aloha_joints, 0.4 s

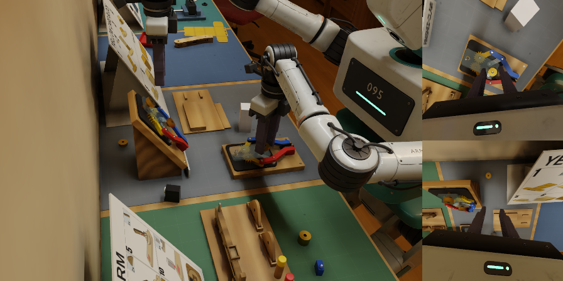R joints 118 33 -100 56 -74 107 -139, 562 -305 204, 0 0 -100, -31 -95 0, 40. L joints 90 -10 -79 88 90 -101 35, 330 -124 54, 0 0 -100, -89 -45 0, 37. Torso joints 205. Base. Camera 780 531 700, -31 -71 -64, -93 37 5
[1.577, -0.167, -1.372, 1.543, 1.575, -1.767, 0.608, 0.29, 2.053, 0.585, -1.754, 0.969, -1.289, 1.865, -2.432, 0.31, 0.205, 0.000, 0.000, 0.000]

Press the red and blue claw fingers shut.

[1.654, -0.162, -1.383, 1.535, 1.650, -1.746, 0.608, 0.29, 2.055, 0.586, -1.753, 0.971, -1.289, 1.866, -2.431, 0.31, 0.205, 0.000, 0.000, 0.000]
